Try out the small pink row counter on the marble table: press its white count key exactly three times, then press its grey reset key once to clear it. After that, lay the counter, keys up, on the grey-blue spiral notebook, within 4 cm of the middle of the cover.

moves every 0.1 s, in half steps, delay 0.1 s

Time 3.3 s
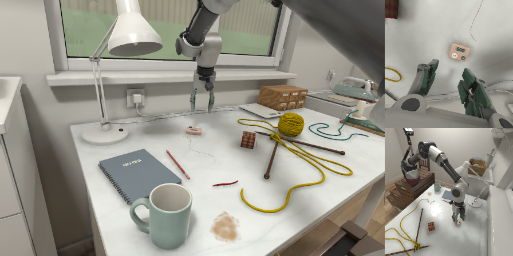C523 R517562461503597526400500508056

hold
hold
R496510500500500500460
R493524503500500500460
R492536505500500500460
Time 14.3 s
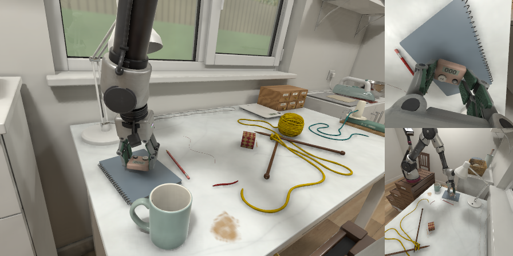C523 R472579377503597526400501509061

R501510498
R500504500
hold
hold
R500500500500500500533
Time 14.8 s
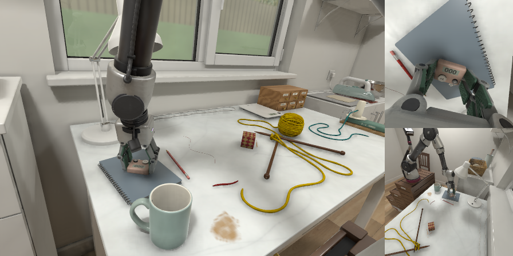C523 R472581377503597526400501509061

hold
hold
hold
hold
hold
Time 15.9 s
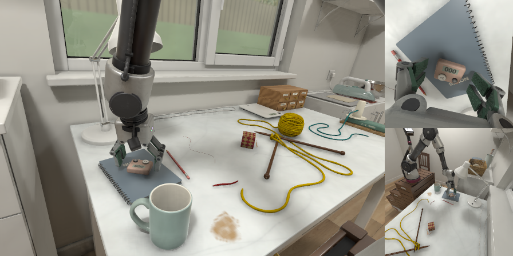C523 R472579377503597526400500509094

R496438449
R495440434
R495446434
R496454441
R499464455
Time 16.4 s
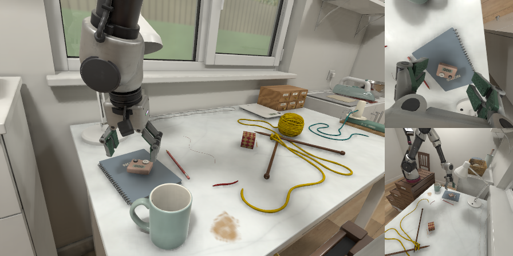C523 R470564364502596526400500509094

R499474467
R500484481
R501494491
hold
hold
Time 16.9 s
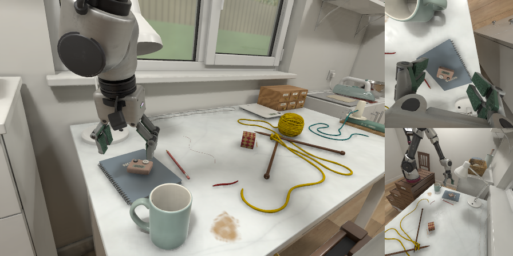C523 R470559357503597526400501509094

hold
hold
hold
hold
hold
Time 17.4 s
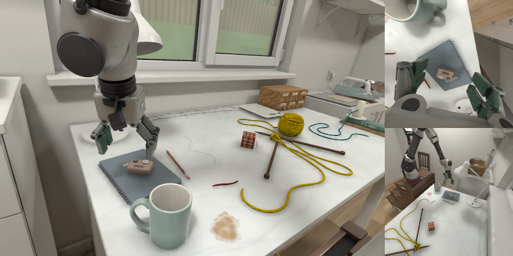C523 R470559357503597526400501509094

hold
hold
hold
hold
hold
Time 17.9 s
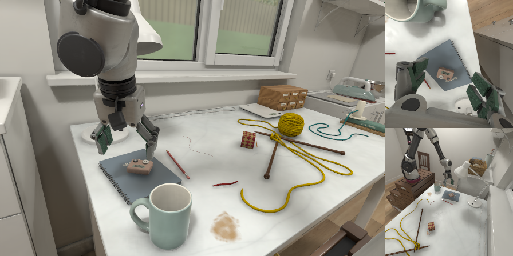C523 R470559357503597526400501509094

done
